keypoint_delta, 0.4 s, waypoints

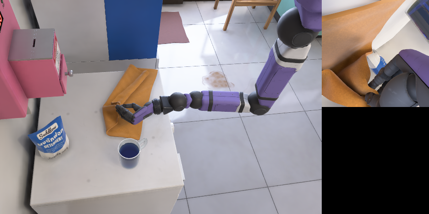R -80 921 633, -92 -3 38, -37 31 -87, 0, tips 16 40 121, 22 55 121, 3 49 124, -13 48 120, -27 49 106. Base. Camera 1009, 8 81 58, 100 -9 0

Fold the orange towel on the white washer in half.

R516510492498495498499496498t506538475i497474487m503486493r500501500l500500501 B500499500
